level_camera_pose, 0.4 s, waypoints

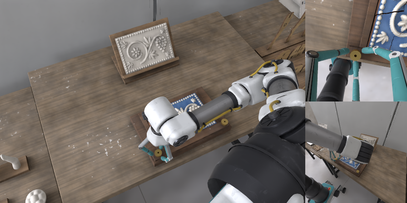R 26 934 378, 0 100 0, 99 0 13, 35, tips 0 -25 199, 21 11 200, -20 11 200. Base. Camera 997, 0 84 55, 100 0 0
R506734344500600500599500513035t500500500i500500500m500500500 B500500500

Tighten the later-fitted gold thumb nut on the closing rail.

R506734344500600500599500513034t500503501i498500500m501500500
